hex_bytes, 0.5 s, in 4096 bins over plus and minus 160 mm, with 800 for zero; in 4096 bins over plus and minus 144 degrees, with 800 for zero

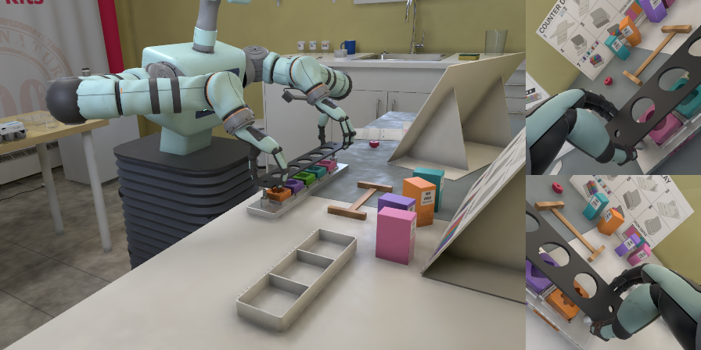R -4 310 843, 0 100 0, 82 -1 -58, 49, tips 13 9 104, 20 70 105, 6 70 105. L 169 308 1087, 1 100 0, -81 1 58, 49, tips 13 -8 105, 20 -70 105, 6 -70 105. Base. Camera 384, -2 33 94, 100 5 0

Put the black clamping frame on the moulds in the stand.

8107D48B880080080094F8008008008008008008008008007F182A8B37FA8037FF941800800800800800800800800800800800800
